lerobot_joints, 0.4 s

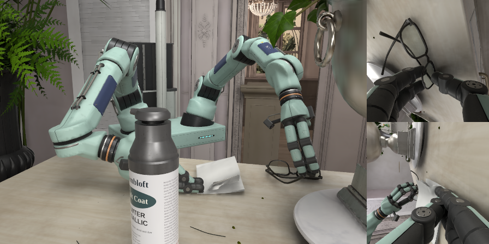R joints 7 57 -44 68 -53 -108 -92, 784 -334 39, 51 81 -29, -15 -25 -96, 0, tips 0 26 174, 15 23 191, -15 23 190. L joints -20 62 0 53 -34 41 -43, 881 -58 32, 56 -25 -79, -32 82 -48, 9, tips 0 18 177, 15 -11 178, -15 -16 178. Torso joints 426. Camera 1300 -670 294, -84 50 -22, 51 86 0
{"right_j1.pos": 7.2, "right_j2.pos": 56.7, "right_j3.pos": -43.7, "right_j4.pos": 67.5, "right_j5.pos": -53.0, "right_j6.pos": -107.5, "right_j7.pos": -92.5, "right_grip.pos": 0, "right_thumb_x.pos": 0.0, "right_thumb_y.pos": 26.1, "right_thumb_z.pos": 173.9, "right_index_x.pos": 15.2, "right_index_y.pos": 22.9, "right_index_z.pos": 190.5, "right_middle_x.pos": -15.2, "right_middle_y.pos": 22.5, "right_middle_z.pos": 190.5, "left_j1.pos": -20.0, "left_j2.pos": 61.9, "left_j3.pos": 0.0, "left_j4.pos": 53.4, "left_j5.pos": -34.1, "left_j6.pos": 41.0, "left_j7.pos": -43.2, "left_grip.pos": 6, "left_thumb_x.pos": 0.0, "left_thumb_y.pos": 17.7, "left_thumb_z.pos": 176.7, "left_index_x.pos": 15.2, "left_index_y.pos": -11.3, "left_index_z.pos": 178.5, "left_middle_x.pos": -15.2, "left_middle_y.pos": -15.8, "left_middle_z.pos": 178.1, "t1.pos": 426.0}

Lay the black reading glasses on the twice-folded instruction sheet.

{"right_j1.pos": 7.4, "right_j2.pos": 57.1, "right_j3.pos": -43.6, "right_j4.pos": 67.4, "right_j5.pos": -53.0, "right_j6.pos": -107.5, "right_j7.pos": -92.6, "right_grip.pos": 0, "right_thumb_x.pos": 0.0, "right_thumb_y.pos": 44.6, "right_thumb_z.pos": 161.2, "right_index_x.pos": 15.2, "right_index_y.pos": 6.0, "right_index_z.pos": 187.9, "right_middle_x.pos": -15.2, "right_middle_y.pos": 5.3, "right_middle_z.pos": 187.7, "left_j1.pos": -20.0, "left_j2.pos": 62.1, "left_j3.pos": 0.1, "left_j4.pos": 53.1, "left_j5.pos": -34.1, "left_j6.pos": 41.2, "left_j7.pos": -43.4, "left_grip.pos": 0, "left_thumb_x.pos": 0.0, "left_thumb_y.pos": 11.8, "left_thumb_z.pos": 174.7, "left_index_x.pos": 15.2, "left_index_y.pos": -8.1, "left_index_z.pos": 176.7, "left_middle_x.pos": -15.2, "left_middle_y.pos": -9.7, "left_middle_z.pos": 176.8, "t1.pos": 425.6}
